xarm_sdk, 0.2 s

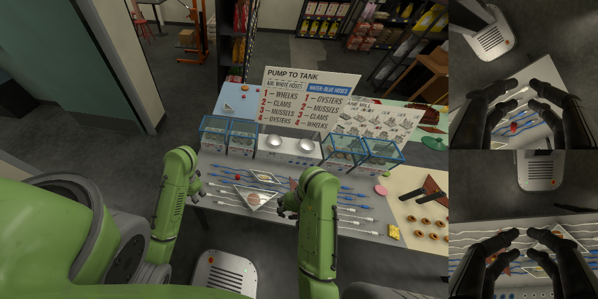R 350 -170 1025, 1 0 -100, 0 100 0, 10, tips 18 -13 146, 18 13 147, -18 13 147, -18 -13 147. L 331 209 1022, 0 0 -100, 51 86 0, 16, tips 18 16 147, 18 -16 146, -18 -16 146, -18 16 146. Base. Camera 116 30 1663, 59 14 -80, 24 -97 1
right.set_servo_cartesian([349.9, -169.9, 1024.5, 179.9, 0.3, -180.0])
right.set_gripper_position(67)
right.move_thumb(18.5, -12.8, 146.4)
right.move_index(18.4, 13.1, 146.9)
right.move_middle(-18.4, 12.7, 146.9)
right.move_ring(-18.4, -13.4, 146.9)
left.set_servo_cartesian([331.4, 209.4, 1022.3, -180.0, 0.3, 149.6])
left.set_gripper_position(107)
left.move_thumb(18.5, 16.1, 146.7)
left.move_index(18.4, -15.7, 146.3)
left.move_middle(-18.4, -16.0, 146.0)
left.move_ring(-18.4, 15.5, 146.3)
base.move(0.0, 0.0, 0.0)

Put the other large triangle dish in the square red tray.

right.set_servo_cartesian([351.3, -168.7, 1024.2, 179.9, 0.3, -180.0])
right.set_gripper_position(65)
right.move_thumb(18.5, -12.4, 146.6)
right.move_index(18.4, 13.5, 146.8)
right.move_middle(-18.4, 12.4, 146.7)
right.move_ring(-18.4, -13.5, 146.9)
left.set_servo_cartesian([332.8, 210.5, 1021.5, -179.9, 0.3, 149.6])
left.move_thumb(18.5, 16.4, 146.0)
left.move_index(18.4, -15.9, 146.4)
left.move_middle(-18.4, -16.8, 146.0)
left.move_ring(-18.4, 16.5, 146.1)
